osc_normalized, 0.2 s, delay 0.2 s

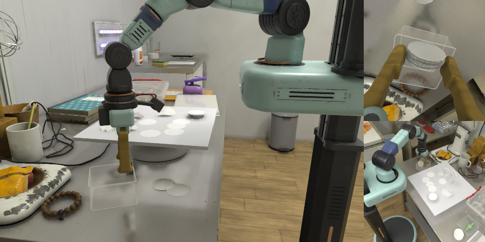R 395 176 90, 1 0 -100, -40 91 0, 52. Camera 177 720 362, 15 -94 -31, -99 -16 0

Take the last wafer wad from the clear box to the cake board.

[0.005, 0.001, 0.004, 0.000, 0.000, 0.000, -0.02]
